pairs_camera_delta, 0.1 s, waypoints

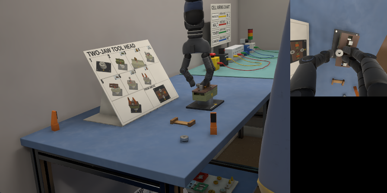R 217 -61 1296, 10 97 22, 89 1 -45, 24, tips 0 -25 177, 15 21 178, -15 21 178. Camera 1233, -7 -97 -25

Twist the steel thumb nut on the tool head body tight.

position x=+0 y=+2 z=+1 rotation rx=-1.7 ry=-0.9 rz=-3.9 grip=-3 thumb thumb_x=+0 thumb_y=+3 thumb_z=-1 index index_x=+0 index_y=+0 index_z=+0 middle middle_x=+0 middle_y=-1 middle_z=+0
